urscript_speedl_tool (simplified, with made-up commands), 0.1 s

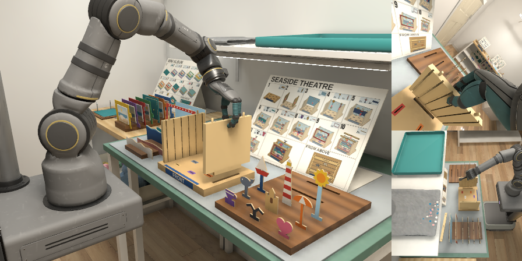R 86 254 896, -4 100 -3, 61 0 -79, 7, tips 13 28 105, 18 48 105, 4 48 105. Base. Camera 445, -1 29 96, 100 2 0

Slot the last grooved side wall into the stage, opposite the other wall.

speedl(in_tool([0.003, 0.000, 0.038, 0.00, 0.00, 0.00]), a=5)
rq_move(255)
set_thumb([0.000, 0.000, 0.000])
set_index([0.000, 0.000, 0.000])
set_middle([0.000, 0.000, 0.000])
set_base([0.000, 0.000, 0.00])
